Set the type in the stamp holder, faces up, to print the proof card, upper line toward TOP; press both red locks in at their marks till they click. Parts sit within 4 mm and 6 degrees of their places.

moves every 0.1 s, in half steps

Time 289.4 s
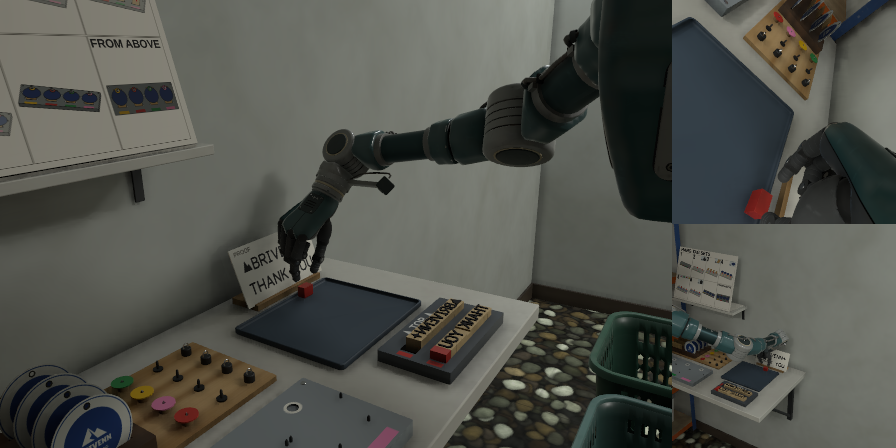C517 R484595476486599510438500421018t515524625i515570626m506543574r490540566l478539560e564529441

R495514505
R502506500502498500500
hold
R502498498
hold
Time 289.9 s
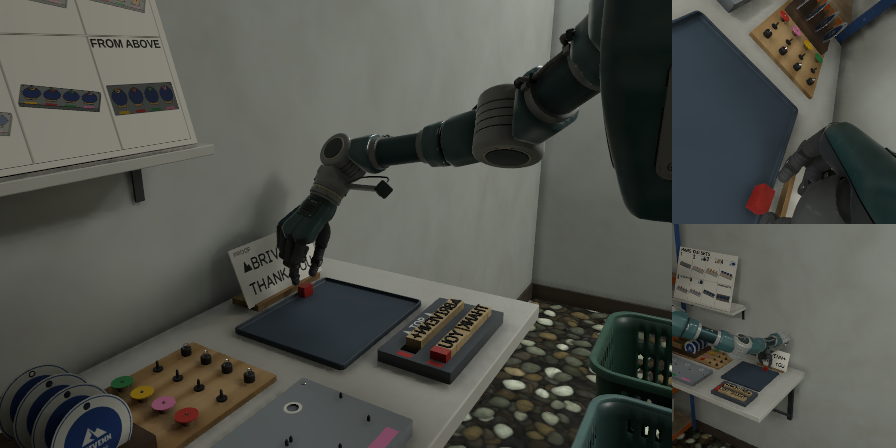C517 R483597477486598510440500420018t515524625i515570626m506543574r490540566l478539560e560529440

hold
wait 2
R503496495
hold
hold
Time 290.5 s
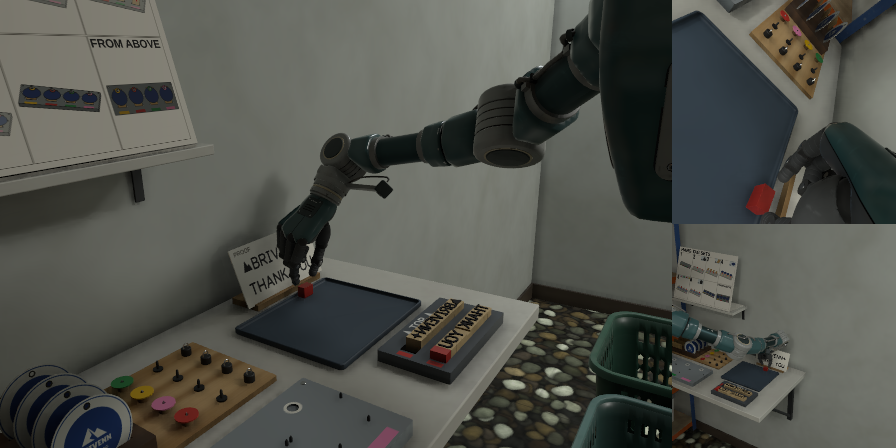C517 R484596476486598511440500420018t515524625i515570626m506543574r490540566l478539560e561529440

R501498496
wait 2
R501502496
R499506496
R499508496
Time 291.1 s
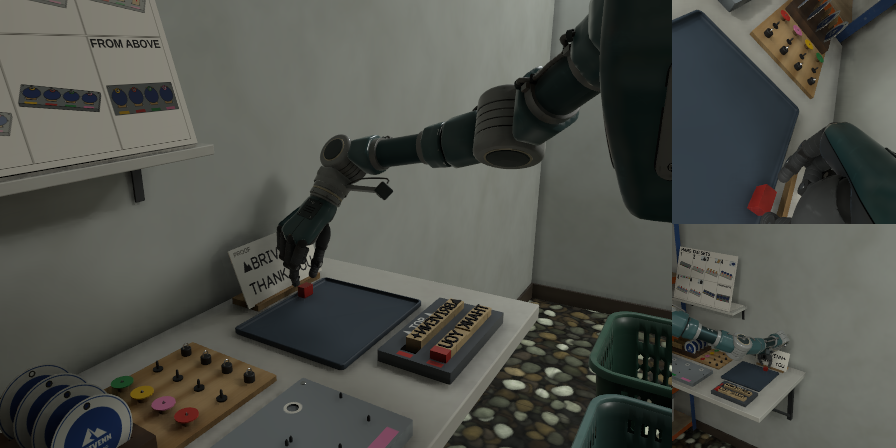C517 R483597476486599510440500420018t515524625i515570626m506543574r490540566l478539560e560529440

R497508496
R499508496
R499506494
R501506496
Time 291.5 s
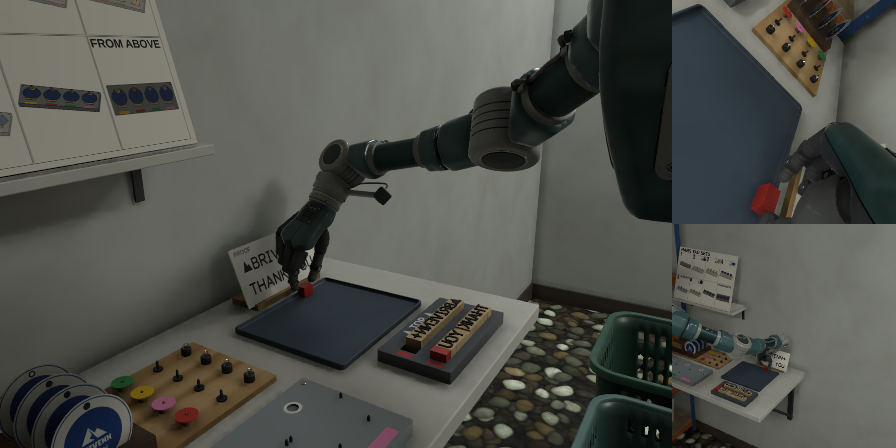C517 R483599476486598510440500420018t515524625i515570626m506543574r490540566l478539560e559530440

R502506498
R502504498
R501502496
hold
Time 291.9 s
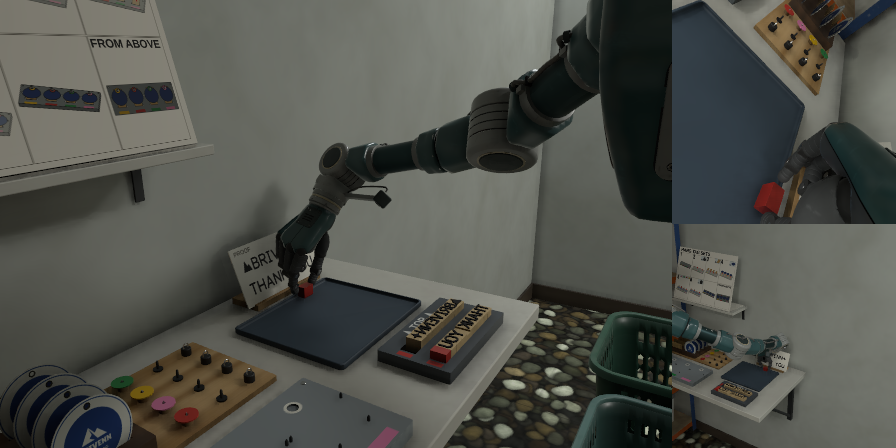C517 R483601476486598510440500420018t515524625i515570626m506543574r490540566l478539560e558530439

hold
hold
R501500496
R501502496t500504500i500496500
Rt500506500i500494500
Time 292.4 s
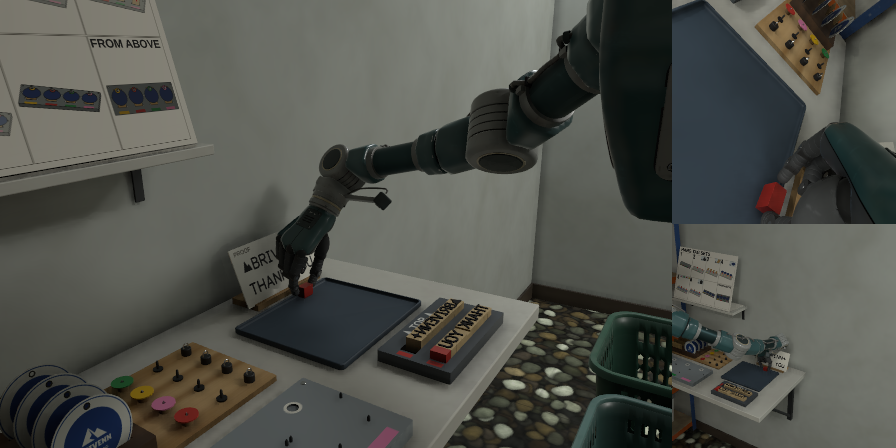C517 R483601476486598511440500420017t515525625i515569626m506543574r490540566l478539560e558530439

Ri500494500
Rt500505500i500494500
Rt500502499i500497499
Rt501506498i501493498m500500499r500500499l501500499
Rt501510497i502489497m500500497r500500497l501500497
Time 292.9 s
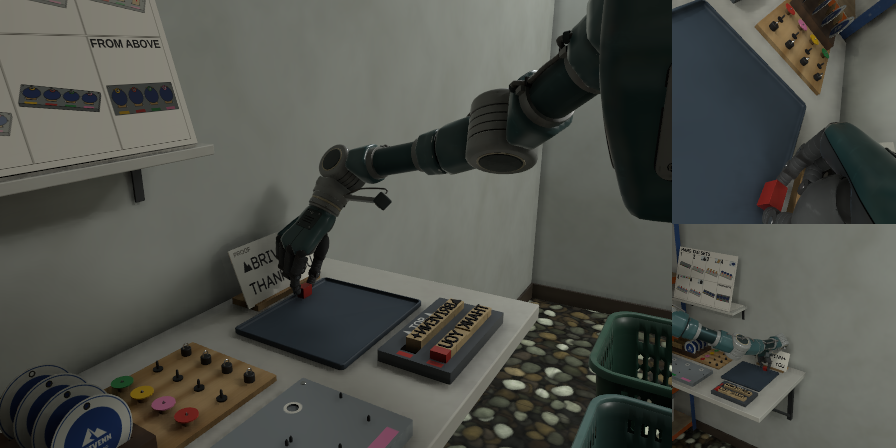C517 R483601476486598510440500420010t515528625i515565626m506543574r490540566l478539560e558530439

R501498496t501511497i501490497
Ri501490497m500500497r500500497l501500497
Rm500500497r500500497
Rm500500497r500500497l500500498
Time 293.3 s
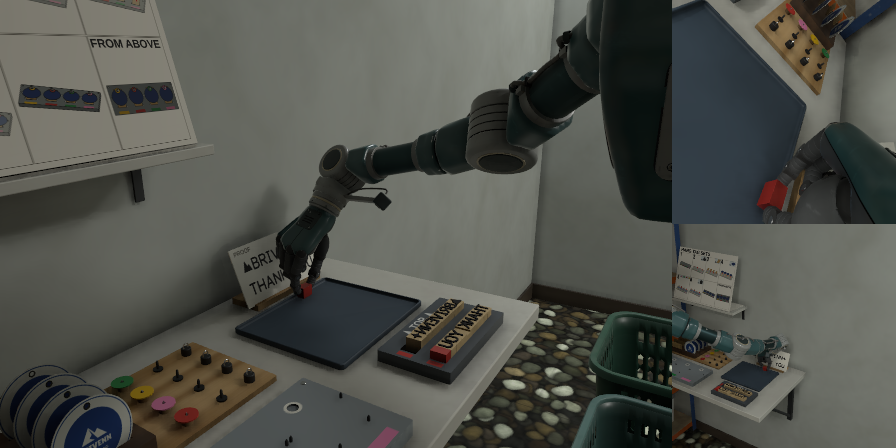C517 R483602476486598510440500420009t515529624i515564625m506544570r490540562l480539556e558531439

hold
Rm500500497r500501497l500500498
R501496496
R504486497m500500497r500501498l500501498
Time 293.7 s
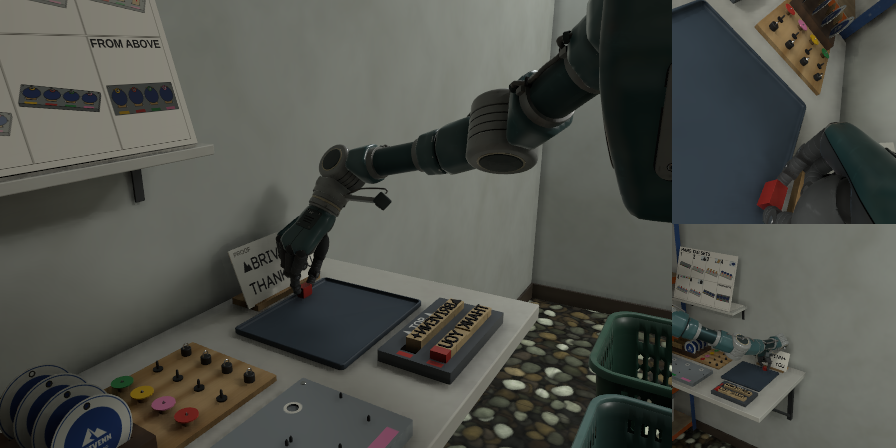C517 R483601476486598510440500420009t515529624i515564625m506544566r490541558l479540553e558531439

R504476497
R504470497m500501498r499501498l500501499
R503468495
R503470491500502500500
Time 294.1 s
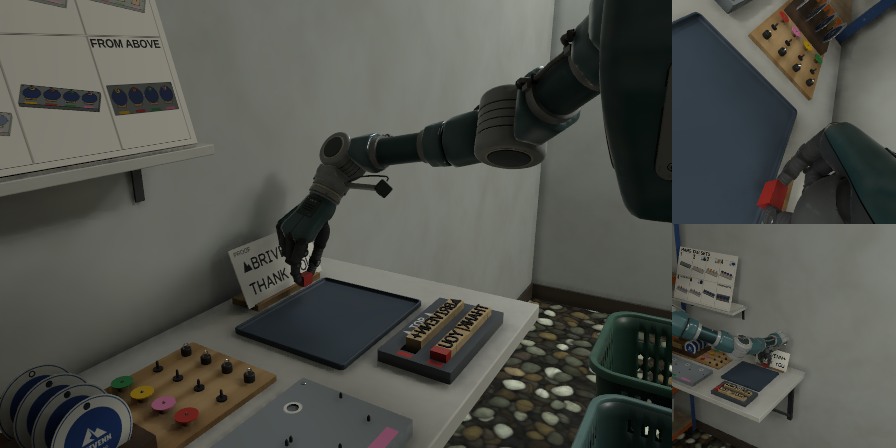C517 R483596476486598511440500420010t515530624i515564625m507544564r490542556l478541552e561529440

R504474489500506500500m500501499r500502499l500501499
R514484477500518500500e554496509
R526492463500528500500
R535498455500534502500
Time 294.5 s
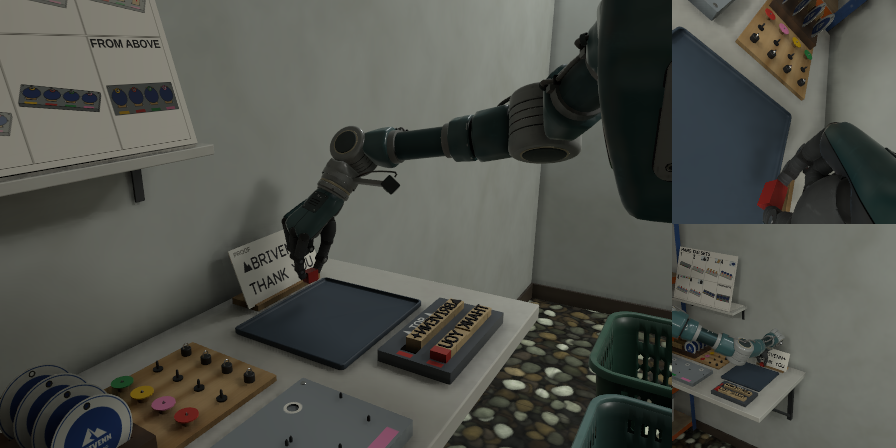C517 R487593471488598513428501430010t515530624i515564625m507545563r490543556l478542551e573528442

R535500453500536502500
R533500454498536502500
R532500452498534500500
R533500454500534500500
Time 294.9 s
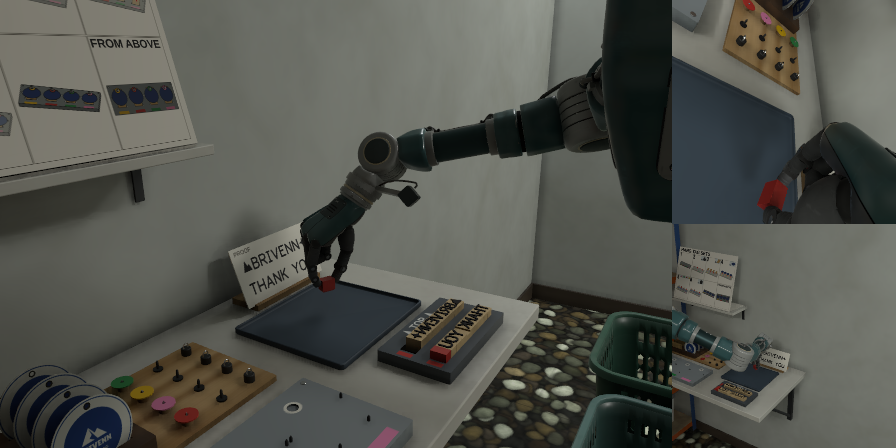C517 R494593461492598515412500452010t515530624i515564625m507545563r490543556l478542551e591525442

R531498456500534500500
R531498456500536500500
R531498454498536500500
R530498452498534502500
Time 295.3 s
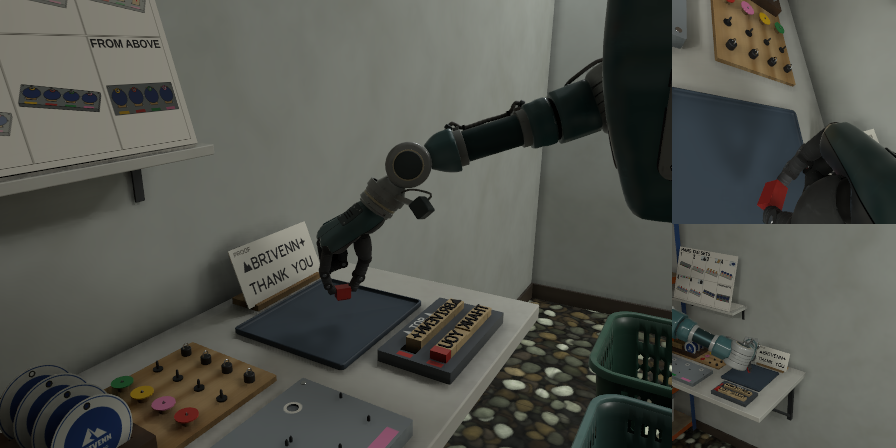C517 R501593452496598517403500476010t515530624i515564625m507545563r490543556l478542551e602518442

R530498452500534500500
R532498452500536500500
R532498452500536500500
R531498454500536500500
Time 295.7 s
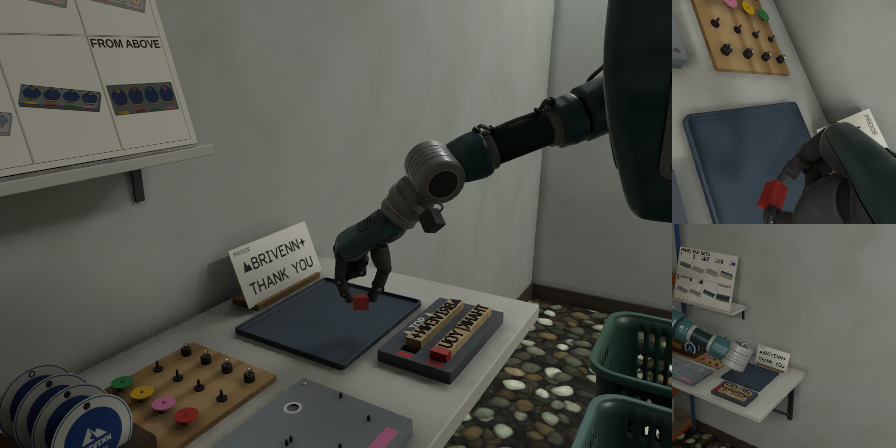C517 R507592443499598518400499498010t515530624i515564625m507545563r490543556l478542551e608515441

R529498454500536500500
R530498452500536500500
R532498452500536500500
R533498454502536500500
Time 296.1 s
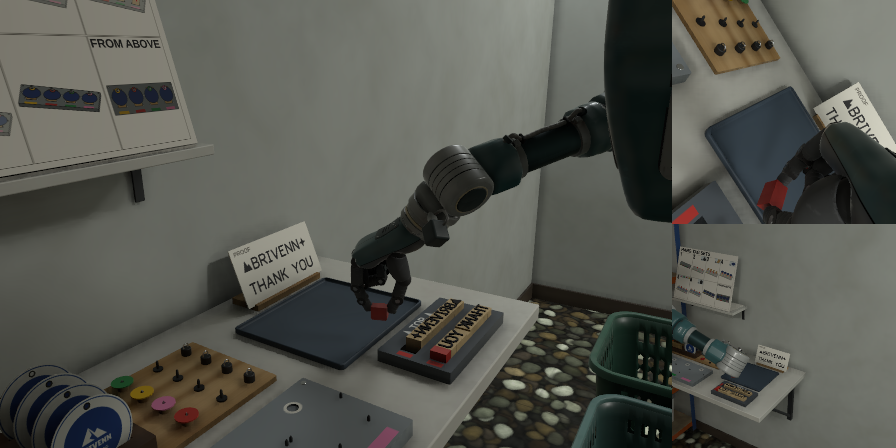C517 R515592432504598517404499528010t515530624i515564625m507545563r490543556l478542551e613519437

R533500454502536500500
R531502456500534500500e508532478
R529504458500534500500t500510498e506534477
R524508465500528500500
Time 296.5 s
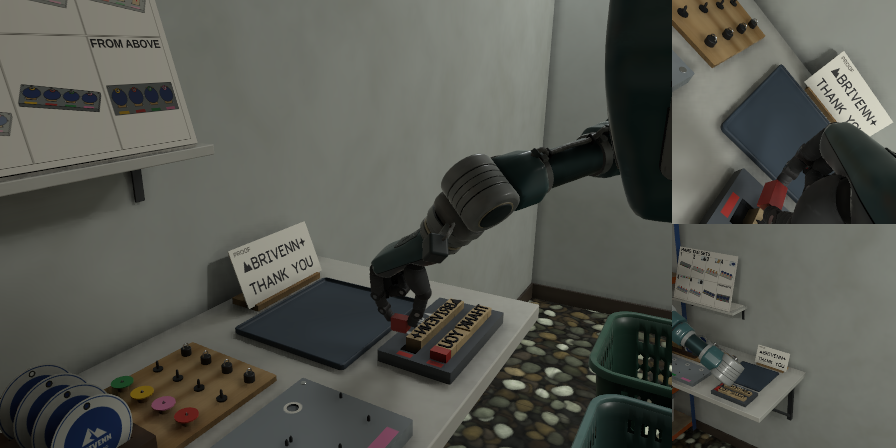C517 R521593423508598516414498552010t515530624i515563625m507545563r490543556l478542551e615526432

R520514472502520500500
R511520482502512498500
R505522491500504498500
R499516496
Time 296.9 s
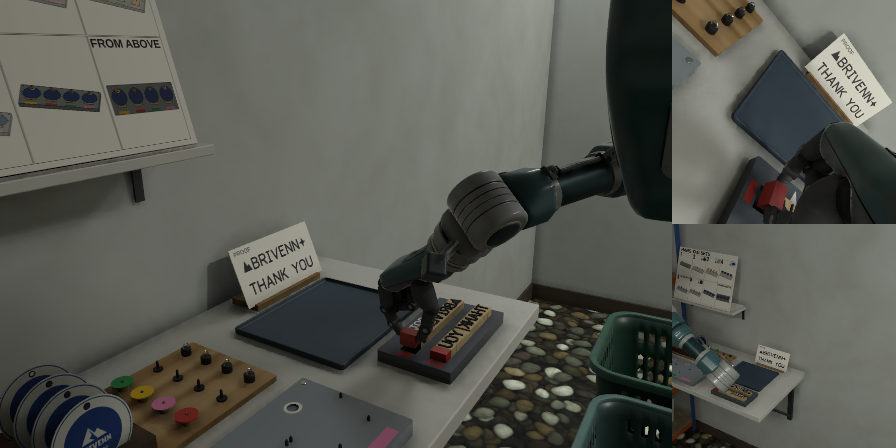C517 R524597421510598515419499558010t515530624i515563625m507545563r490543556l478542551e616532428

R500506498
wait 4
R500500498
R498500500
hold
